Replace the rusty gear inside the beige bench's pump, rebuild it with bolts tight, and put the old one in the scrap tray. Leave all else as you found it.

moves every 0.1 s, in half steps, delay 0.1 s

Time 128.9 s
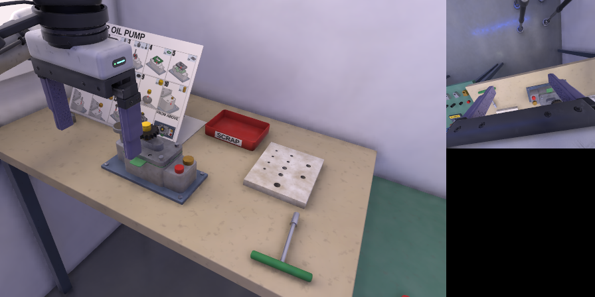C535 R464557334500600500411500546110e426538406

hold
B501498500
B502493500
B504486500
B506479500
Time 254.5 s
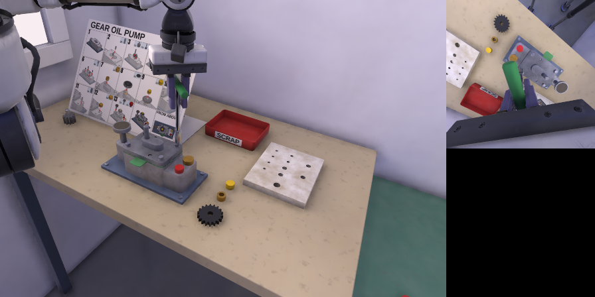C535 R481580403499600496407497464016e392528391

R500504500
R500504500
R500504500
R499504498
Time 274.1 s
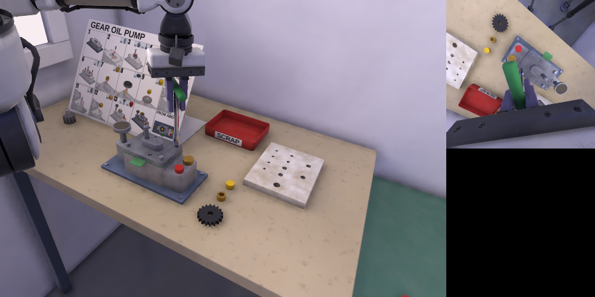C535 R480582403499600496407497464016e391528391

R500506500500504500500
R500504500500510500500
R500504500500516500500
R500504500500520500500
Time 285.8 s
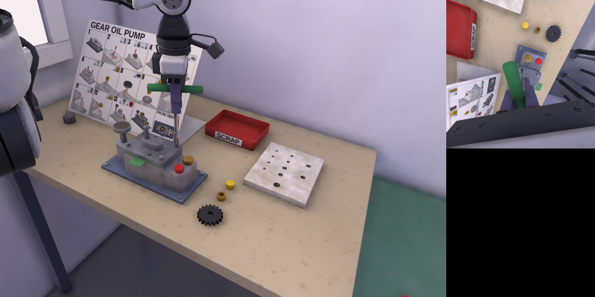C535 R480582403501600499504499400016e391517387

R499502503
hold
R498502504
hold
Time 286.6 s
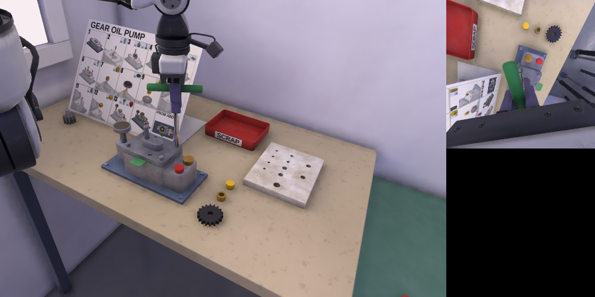C535 R480582403502600499504499400016e390518387

R499504498
hold
R501504497
hold
R501502497
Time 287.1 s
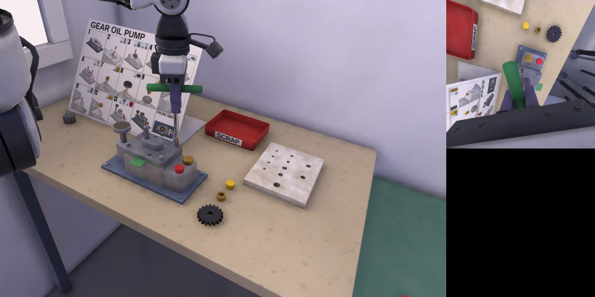C535 R480582403502600500505500400016e390518387

R502502499
hold
hold
hold
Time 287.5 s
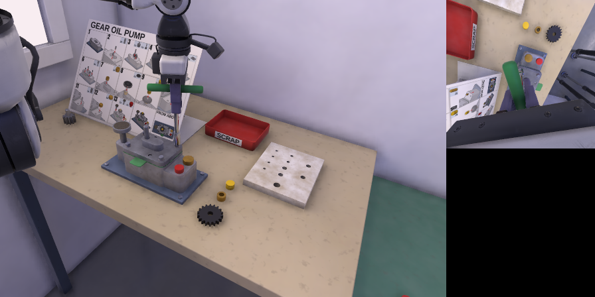C535 R480582403502600500505500400016e391517387

R501502502
hold
R501504502
R499504503
hold
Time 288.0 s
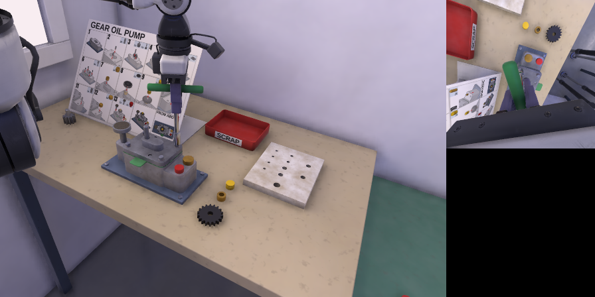C535 R480582403501600499504499400016e391517387

hold
R498502501
hold
R499502498
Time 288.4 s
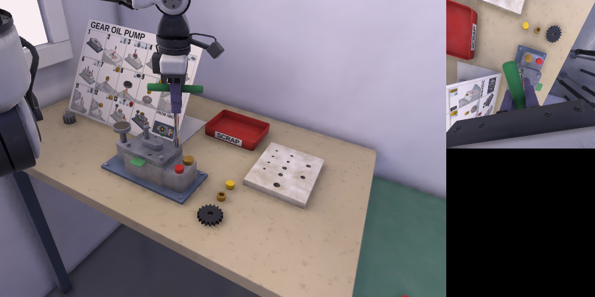C535 R480582403502600499504499400016e390518387

hold
hold
R500502500
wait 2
R500504500
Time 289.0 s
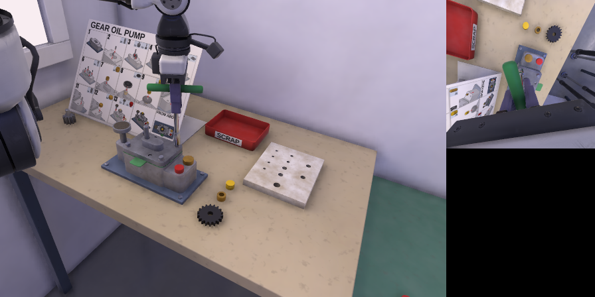C535 R480582403502600500505500400016e390518387

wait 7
R501504502500488500500
R501504502500476500500
R500504500500470500500
R500504500500470500500
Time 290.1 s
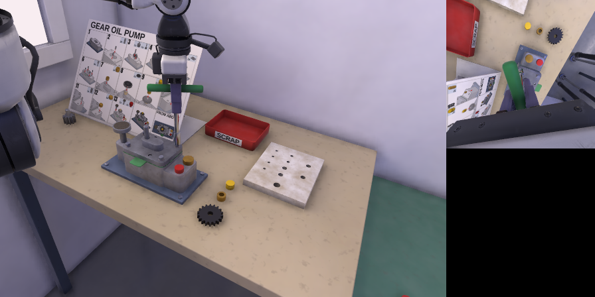C535 R480582403502600500512499401016e391517387

R500504500499470498500
R500504500499470498500
R500504500500474500500
R500504500500478500500
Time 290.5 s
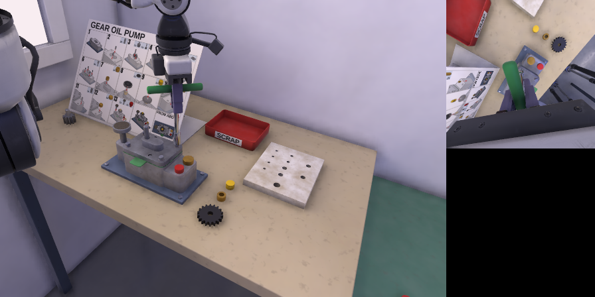C535 R480582403502600500532499405016e391515386

R499504498500482500500
R499504498500484500500
R500504500498486501500
R500504500498488501500
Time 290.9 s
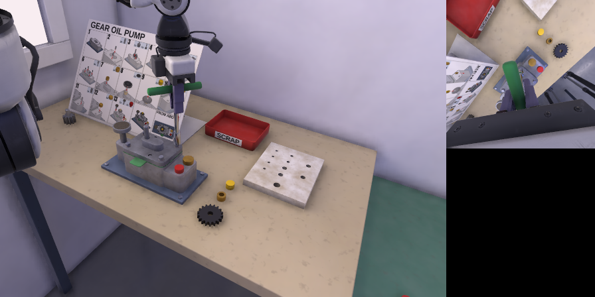C535 R480582403502600501545500411016e391513385

R499504498500490500500
R497504499499490498500
R498504501499490498500e498514504
R501504502498490501500e498524508
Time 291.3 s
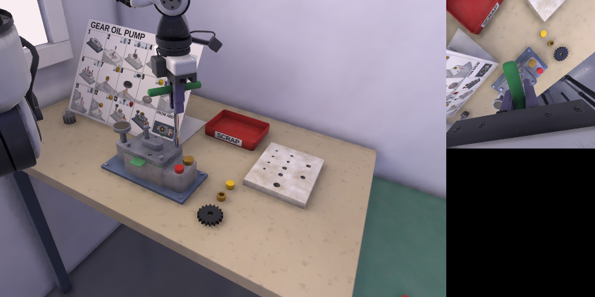C535 R480582403502600501551500414016e391512385

R501504502498490501500e499526510
R502500499500490500500e500520507
R501498497502490499500
R501500497502490499500
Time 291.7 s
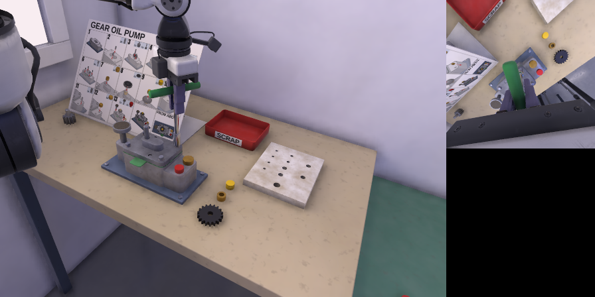C535 R480582403502600500557499418016e390517387

hold
hold
hold
R500500500500506500500
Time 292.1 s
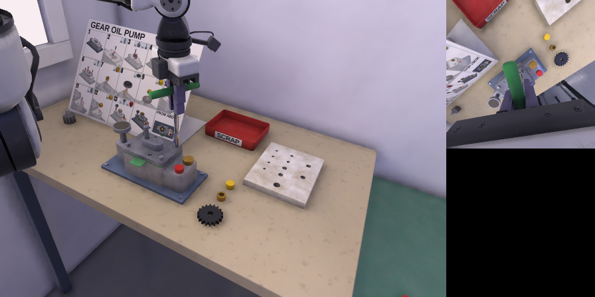C535 R480583403502600501561500421016e390517386

R500500500500510500500
R500502500
R498504501
hold
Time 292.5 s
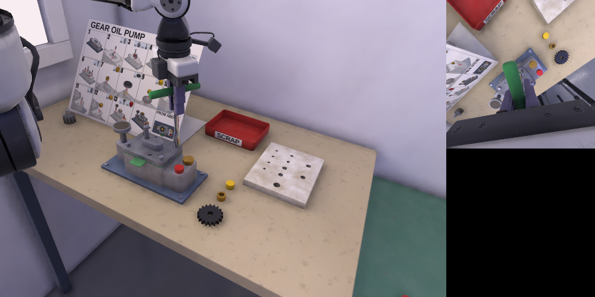C535 R480583403502600501557500418016e390517387

R498502501500498500500
hold
hold
R497500499
hold
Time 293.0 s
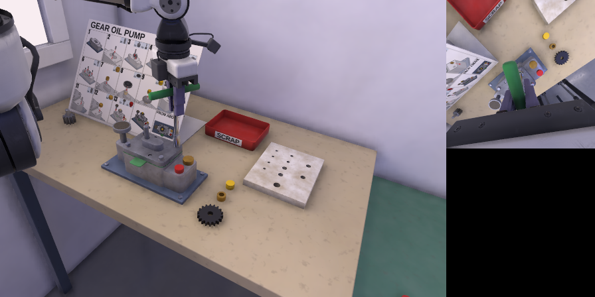C535 R480583403502600501558499419016e390518387

hold
R501500502498496501500
R501500502498492501500
R500500500500490500500
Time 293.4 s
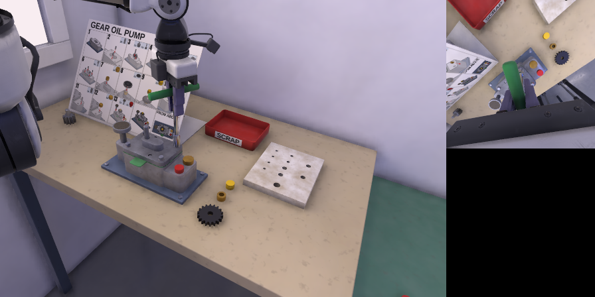C535 R480584403502600501559499419016e390518386

R500500500500492500500
R500500500500492500500
R500500500500490500500
R500500500500490500500
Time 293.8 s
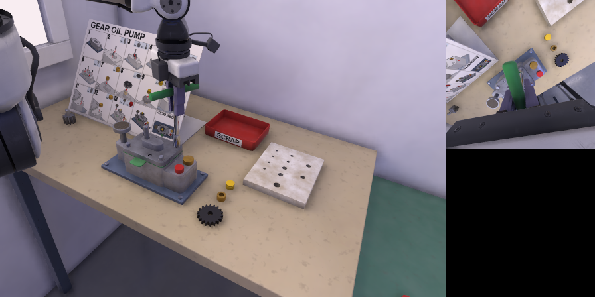C535 R480584403502600500563499423016e390517387

R500500500500492500500
hold
hold
R500500500500494500500
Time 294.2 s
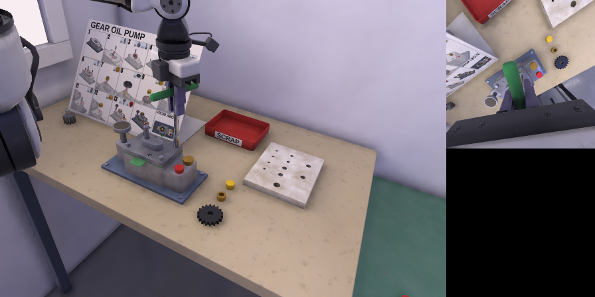C535 R480584403502600501567499426016e390516386

R500500500500490500500
R500500500500490500500
R500500500500490500500
R500500500500490500500
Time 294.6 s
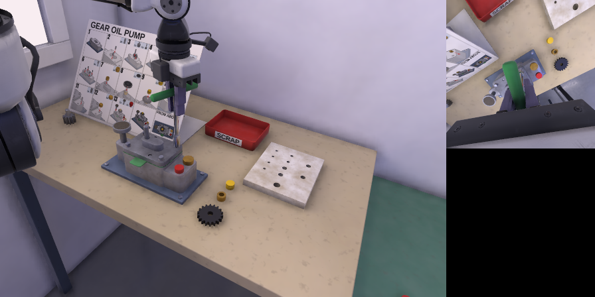C535 R480584403502600501571499430016e391516386

R500500500500490500500
R500500500500490500500
R500500500500490500500
R500500500500490500500
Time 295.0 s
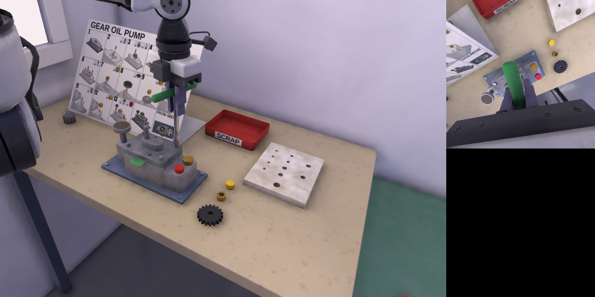C535 R480584403502600501575499434016e391515386

R500500500500490500500
R500500500500490500500
R500500500500490500500
R500500500500490500500
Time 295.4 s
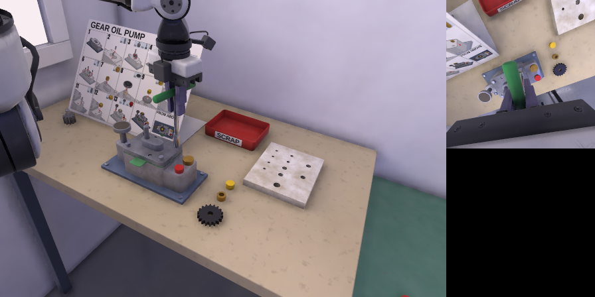C535 R480584403502600501580499440016e391515386

R500500500500490500500
R499500498500490500500
R499500498500490500500
R500500500500490500500
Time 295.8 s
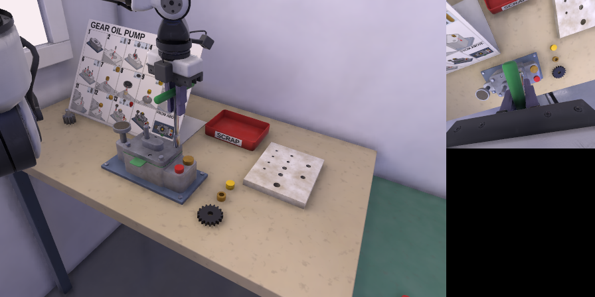C535 R480584403501600501584499445016e391514386

R502500499500490500500
R500500500500490500500
R500500500500492500500
R500500500500490500500e498514504
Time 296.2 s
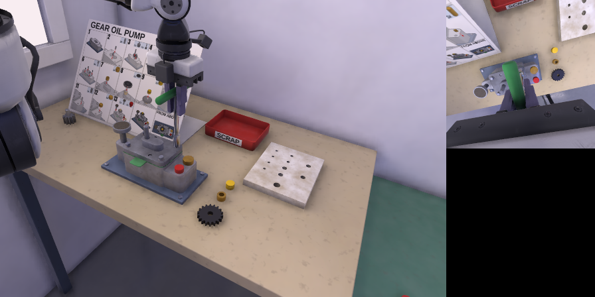C535 R480584403501600502588500452016e391513385

R500500500500490500500e495522508
R500500500500490500500e495526508
R500500500500492500500
R500500500500494500500e498514504
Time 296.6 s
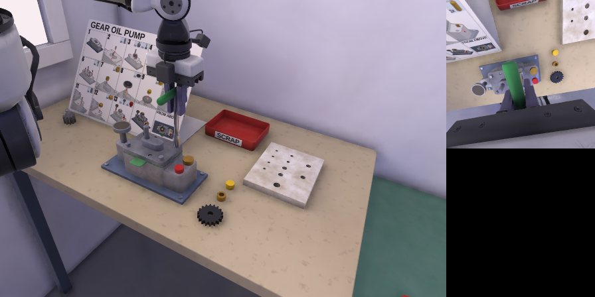C535 R480584403501600502591500458016e391516386

hold
hold
hold
R500500500500486500500
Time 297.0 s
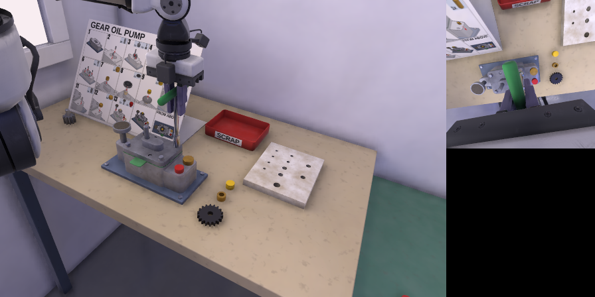C535 R480584403501600502592500460016e390518387

R500500500500470500500
R500500500500464500500
R500500500500464500500
R500500500500464500500
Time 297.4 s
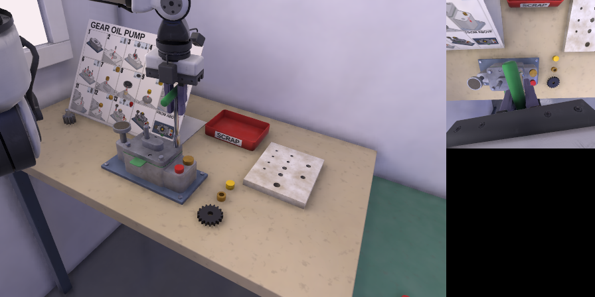C535 R480584403501600502597499476016e391516387

R501500502500462500500
R501500502500462500500
R501500502500464500500e499510503
R500498500502464499500e494526506
